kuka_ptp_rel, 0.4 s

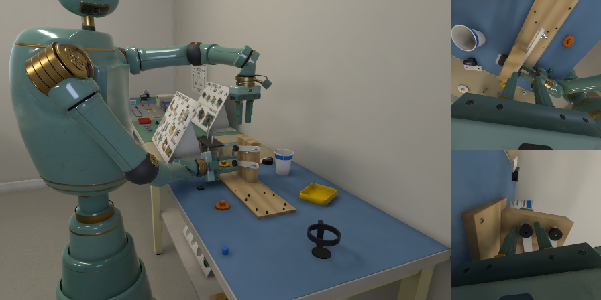R joints 36 -4 -86 64 -50 -66 16, 494 136 66, 94 34 1, -14 36 92, 34. L joints 101 19 -97 78 132 -106 39, 521 85 248, -1 0 -100, -80 -61 1, 32. Torso joints 412. Base. Camera 398 -1022 486, 5 95 -30, 100 -5 2

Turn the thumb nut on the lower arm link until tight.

R: PTP_REL {A1 5.19, A2 0.18, A3 -8.22, A4 0.59, A5 9.31, A6 -5.99, A7 -41.82}
L: PTP_REL {A1 -6.00, A2 -10.20, A3 3.34, A4 -15.08, A5 -4.89, A6 -0.46, A7 -18.18}
